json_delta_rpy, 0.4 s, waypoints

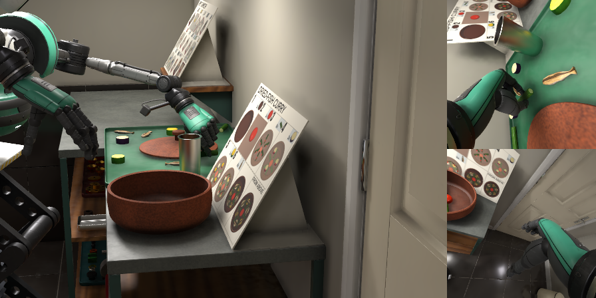R 340 -399 247, 1 0 -100, 100 0 1, 96, tips 15 -12 123, 21 106 124, 4 106 125, -13 107 122, -28 104 102. L 514 355 36, 37 21 -90, -50 87 -1, 4, tips 15 -32 124, 16 -58 125, 7 -44 71, -10 -40 63, -21 -40 56. Base. Camera 735 -1566 582, -9 96 -27, 100 9 0

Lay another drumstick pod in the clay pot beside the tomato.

{"right": {"position": {"x": -0.2, "y": -0.5, "z": -0.1}, "thumb": {"thumb_x": 0.0, "thumb_y": 0.1, "thumb_z": 0.0}, "index": {"index_x": 0.0, "index_y": -0.1, "index_z": 0.0}}, "left": {"position": {"x": -0.2, "y": -18.4, "z": 73.5}, "rotation": {"roll": 0.0, "pitch": -0.1, "yaw": -4.5}, "grip": 0.00, "thumb": {"thumb_x": 1.0, "thumb_y": -5.0, "thumb_z": -1.0}, "index": {"index_x": 1.0, "index_y": 4.0, "index_z": -1.0}, "middle": {"middle_x": -0.1, "middle_y": -0.1, "middle_z": -5.0}, "ring": {"ring_x": 0.0, "ring_y": -1.1, "ring_z": -3.0}, "little": {"little_x": 0.0, "little_y": -0.5, "little_z": -2.8}}, "base": {"forward": -0.1, "left": -0.1, "turn_left": 0.0}}
